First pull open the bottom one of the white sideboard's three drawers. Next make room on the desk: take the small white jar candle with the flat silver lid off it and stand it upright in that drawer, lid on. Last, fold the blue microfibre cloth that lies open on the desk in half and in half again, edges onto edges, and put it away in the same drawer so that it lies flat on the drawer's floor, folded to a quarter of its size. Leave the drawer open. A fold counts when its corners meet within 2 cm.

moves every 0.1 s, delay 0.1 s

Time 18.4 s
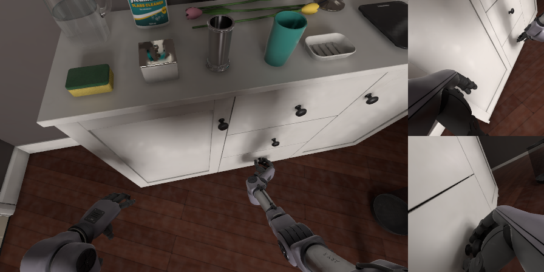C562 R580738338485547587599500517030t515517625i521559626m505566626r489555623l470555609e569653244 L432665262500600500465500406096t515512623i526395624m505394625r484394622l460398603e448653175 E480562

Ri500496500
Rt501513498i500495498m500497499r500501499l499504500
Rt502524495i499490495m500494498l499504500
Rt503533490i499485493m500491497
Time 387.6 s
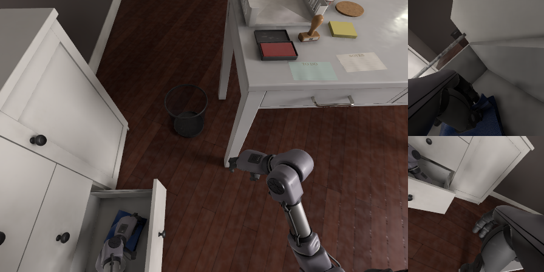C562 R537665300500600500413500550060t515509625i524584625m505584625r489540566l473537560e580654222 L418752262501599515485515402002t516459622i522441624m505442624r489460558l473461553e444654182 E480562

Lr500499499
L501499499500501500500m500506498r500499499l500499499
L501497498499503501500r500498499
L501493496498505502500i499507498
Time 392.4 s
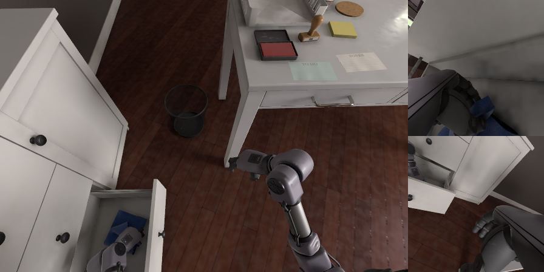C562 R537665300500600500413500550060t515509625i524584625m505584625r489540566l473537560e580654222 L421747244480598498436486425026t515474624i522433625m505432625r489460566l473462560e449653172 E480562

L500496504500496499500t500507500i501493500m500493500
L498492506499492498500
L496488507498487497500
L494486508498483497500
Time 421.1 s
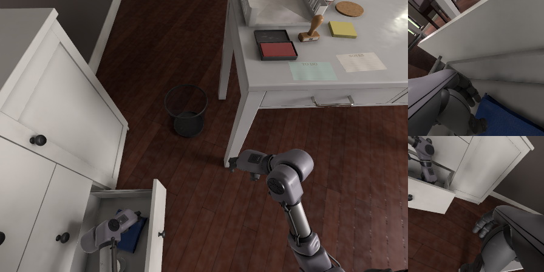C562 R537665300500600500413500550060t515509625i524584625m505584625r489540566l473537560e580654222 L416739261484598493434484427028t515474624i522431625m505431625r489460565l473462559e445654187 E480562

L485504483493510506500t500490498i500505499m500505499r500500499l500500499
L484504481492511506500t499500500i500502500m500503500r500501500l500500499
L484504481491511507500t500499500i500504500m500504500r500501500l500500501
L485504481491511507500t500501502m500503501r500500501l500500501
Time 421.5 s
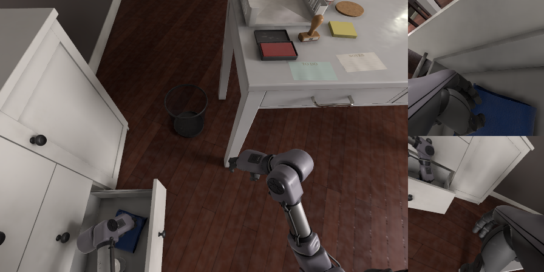C562 R537665300500600500413500550060t515509625i524584625m505584625r489540566l473537560e580654222 L411741255476596487427474437018t515467623i522435625m505434625r489460565l473462559e443654187 E480562

L485506481492510506500i500504500m500504500
L486507481493510506500t500499500i500501500m500501500
L488510482495508505500t501491497i500505499m500505498r500500498l500500498
L490513483497507503500t500499500i500501500m500501500r500500501l500500499
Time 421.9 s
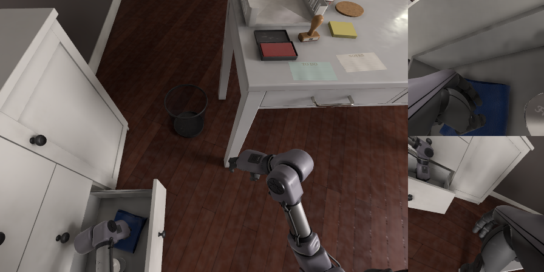C562 R537665300500600500413500550060t515509625i524584625m505584625r489540566l473537560e580654222 L404743246464591481421459454015t515468625i522438625m505438625r489460566l473462560e441654188 E480562

L493513487498505502500r500500501l500500501
L496511492r500500501l500500501
L498508497500501501500
L499506499
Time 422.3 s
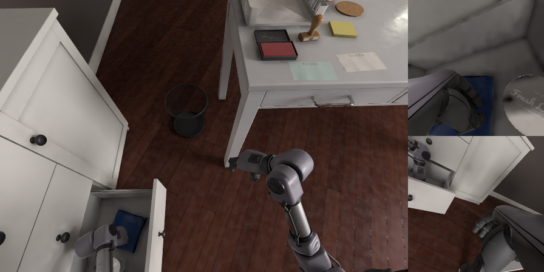C562 R537665300500600500413500550060t515509625i524584625m505584625r489540566l473537560e580654222 L400748240459589480419455462012t515467624i522439625m505440625r489460566l473462560e441653189 E480562

L500504499
L500503498
L500502497
L499501496
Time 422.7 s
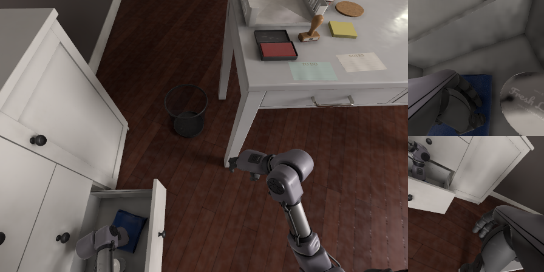C562 R537665300500600500413500550060t515509625i524584625m505584625r489540566l473537560e580654222 L400750240459589481419455462013t515467625i522439625m505440625r489460566l473462559e440653189 E480562

L499500496
L499500497
L499500497
L499500497
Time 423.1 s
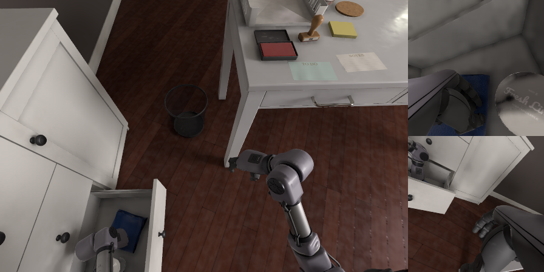C562 R537665300500600500413500550060t515509625i524584625m505584625r489540566l473537560e580654222 L400750238459589481419455462013t515467625i522439625m505440625r489460566l473462559e440653188 E480562

hold
hold
L500500499
hold
hold
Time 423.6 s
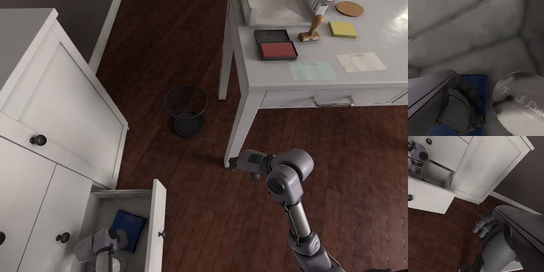C562 R537665300500600500413500550060t515509625i524584625m505584625r489540566l473537560e580654222 L399750237459589481419455462013t515467625i522439625m505440625r489460566l473462559e440653187 E480562

hold
L501498501500503499500
L504496502499506498500
L507495503499510498500
L510496504499514498500
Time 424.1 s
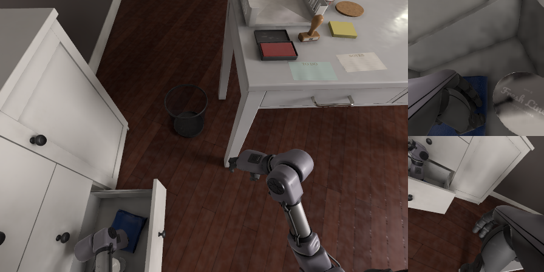C562 R537665300500600500413500550060t515509625i524584625m505584625r489540566l473537560e580654222 L400749237459590482417456467013t515467625i522439625m505440625r489460566l473462559e440653187 E480562

L511497503499518497500
L512499502499519497500
L511500501499519497500
L511501500499519498500
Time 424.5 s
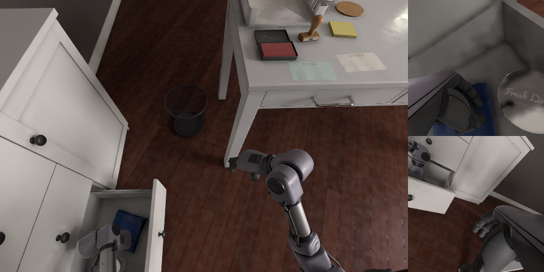C562 R537665300500600500413500550060t515509625i524584625m505584625r489540566l473537560e580654222 L405748239459591492410459489013t515467625i522439625m505440625r489460566l473462559e442654189 E480562

L511501500499519498500
L511501500499517498500
L508501501499514498500
L506502501499510498500
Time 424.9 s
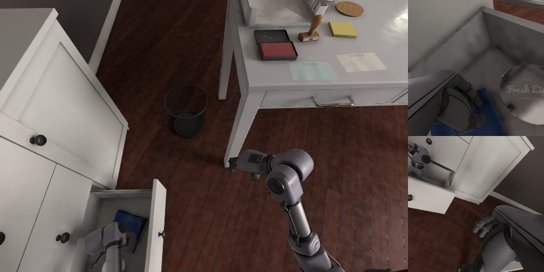C562 R537665300500600500413500550060t515509625i524584625m505584625r489540566l473537560e580654222 L409749239461592501409461514013t515467625i522439625m505440625r489460566l473462559e446654190 E480562

L503504500499506499500
L502504500
L501504499
L500503498
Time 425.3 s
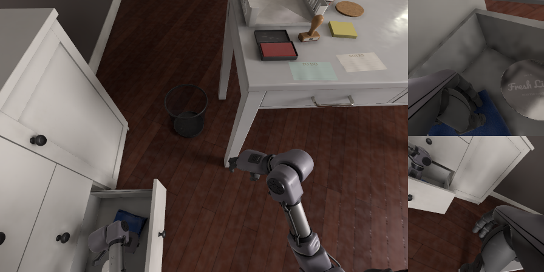C562 R537665300500600500413500550060t515509625i524584625m505584625r489540566l473537560e580654222 L411750239463593503410463521013t515467625i522439625m505440625r489460566l473462559e447654192 E480562

L499502497
L499501496
L499500496
L499500496
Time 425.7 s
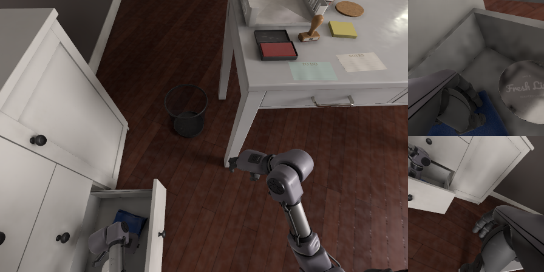C562 R537665300500600500413500550060t515509625i524584625m505584625r489540566l473537560e580654222 L411751238463593503410463521013t515467625i522439625m505440625r489460566l473462559e447654192 E480562

L499500496
L499500497
L499500498
hold
